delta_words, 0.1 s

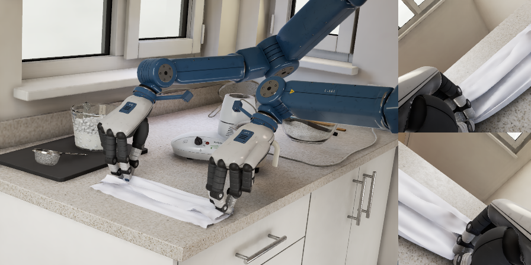R -147 510 1558, 1 100 1, -60 1 -80, 0, tips 21 56 178, 34 73 178, 9 72 179, -14 61 80, -31 60 72. L 106 511 1381, 0 100 0, 68 0 74, 0, tips 22 -59 174, 33 -79 177, 8 -79 176, -15 -61 80, -31 -59 73. Camera 532, 2 24 97, 100 -8 0

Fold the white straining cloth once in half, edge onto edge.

R right 1 up 1 tipaway 0t501513496i499496498m499492496r500500500l501500500 L left 1 up 4 open 1t500500500i500501500m500500500r500500500l501500501
